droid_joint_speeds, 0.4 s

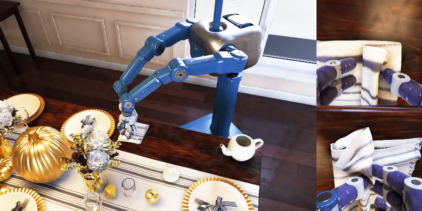R joints 97 -17 40 29 -56 -138, 657 34 34, -6 37 -93, -74 61 29, 0, tips 0 -5 147, 12 8 148, -12 7 148. L joints 97 -14 40 -5 -49 155, 715 98 25, 15 6 -99, 74 -67 7, 32, tips 0 25 145, 12 -24 147, -12 -24 146. Torso joints 704. Camera 1003 1125 1220, -32 -66 -68, -89 46 -2

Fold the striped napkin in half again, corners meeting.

[0.00, 0.00, 0.00, 0.00, 0.00, 0.00, 1.00, 0.000, 0.000, 0.000, 0.000, 0.000, 0.000, 0.000, 0.000, 0.000, 0.00, 0.00, 0.00, 0.00, 0.00, 0.00, 0.85, 0.000, -0.015, 0.000, 0.000, 0.015, 0.000, 0.000, 0.012, 0.000, 0.000]
